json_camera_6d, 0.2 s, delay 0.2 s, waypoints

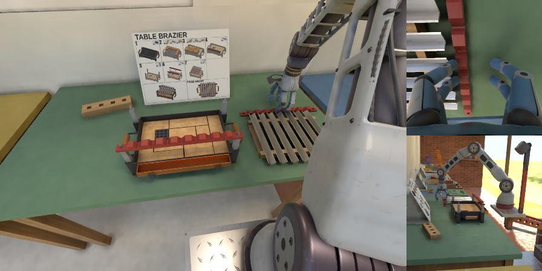R 344 -146 746, 0 65 76, -9 -76 65, 59, tips 18 -38 147, 18 38 147, -18 38 146, -18 -37 147. Base. Camera 503, 0 -65 -76
{"arm": {"position": [0.344, -0.146, 0.746], "rotation": [-0.996, 0.066, -0.062, -0.091, -0.755, 0.649], "gripper": 0.059, "thumb": [0.018, -0.038, 0.147], "index": [0.018, 0.038, 0.147], "middle": [-0.018, 0.038, 0.146], "ring": [-0.018, -0.037, 0.147]}, "base": [0.000, 0.000, 0.000]}

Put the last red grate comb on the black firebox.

{"arm": {"position": [0.344, -0.143, 0.748], "rotation": [-0.995, 0.074, -0.068, -0.100, -0.755, 0.648], "gripper": 0.060, "thumb": [0.018, -0.038, 0.147], "index": [0.018, 0.037, 0.147], "middle": [-0.018, 0.037, 0.146], "ring": [-0.018, -0.038, 0.147]}, "base": [0.000, 0.000, 0.000]}
